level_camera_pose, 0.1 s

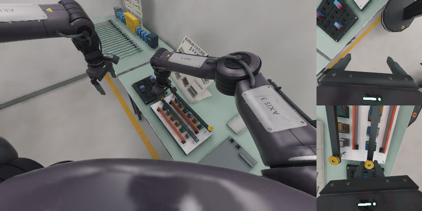R 23 578 436, 1 100 0, -70 0 -72, 28. L -250 416 399, 1 100 0, -23 0 -97, 110. Base. Camera 689, 0 84 54, 100 0 0
R506644359501600500430500428028 L437604350501600500477500403110 B500500500

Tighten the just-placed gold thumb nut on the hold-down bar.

R506644359501600500409501458025
